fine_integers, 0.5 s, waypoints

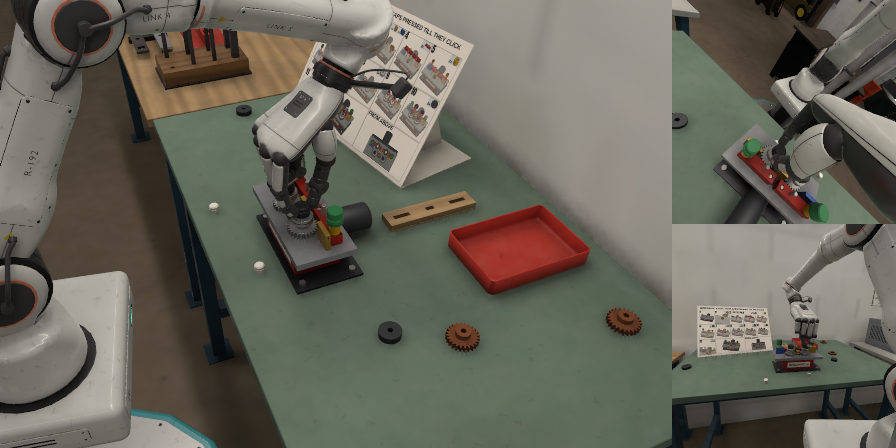R 485 133 128, 0 -1 -100, -91 -41 0, 9, tips 22 45 177, 22 86 178, 9 64 89, -14 60 79, -31 60 72. Base. Camera 358 -676 755, 17 75 -64, 98 -22 0
48471,13274,12766,26315,-17050,118,857,2215,4510,17666,2246,8590,17789,947,6402,8866,-1444,6037,7948,-3113,5965,7200,0,0,0

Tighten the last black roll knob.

48365,13283,12786,19701,-24442,-28,0,2192,5564,17442,2355,7519,17473,940,6416,8876,-1465,6022,7966,-3019,5903,7204,8,7,0
